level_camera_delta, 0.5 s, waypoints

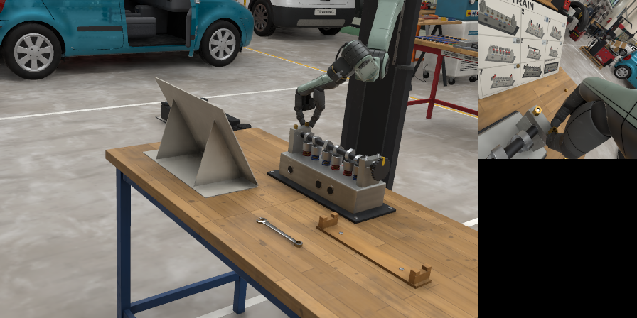R 253 505 1743, -1 100 0, -84 -1 55, 3, tips 19 40 148, 23 70 150, 8 54 76, -13 51 68. Base. Camera 1549, 2 35 94, 100 -7 0

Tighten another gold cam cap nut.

R500500500500500499512t500493500i498508500m500500507r500499506 B500500500
